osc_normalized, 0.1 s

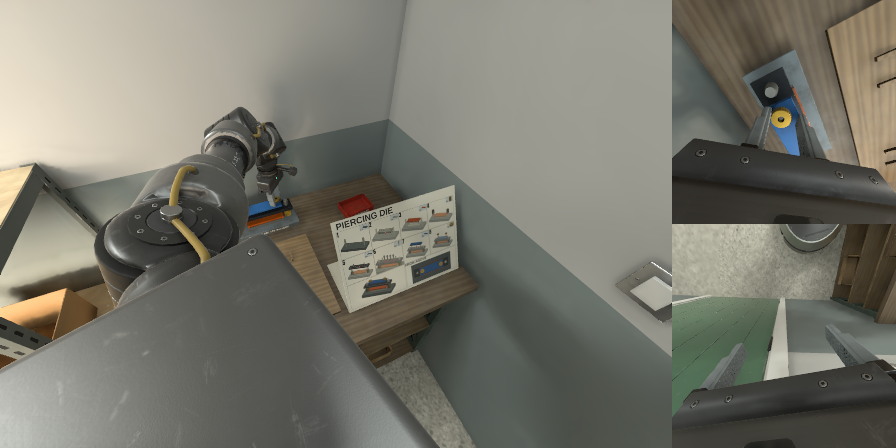R 511 -342 439, 0 0 -100, 0 100 0, 110. L 380 787 122, 0 0 -100, -80 -60 0, 35. Base. Head 52 48. Camera 98 62 802, 42 53 -74, 78 -62 0

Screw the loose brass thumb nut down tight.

[0.000, 0.000, 0.000, 0.000, 0.000, 0.000, -1.00, 0.003, 0.000, 0.001, 0.000, -0.001, 0.279, 0.36, 0.000, 0.000, 0.000, 0.000, 0.000]
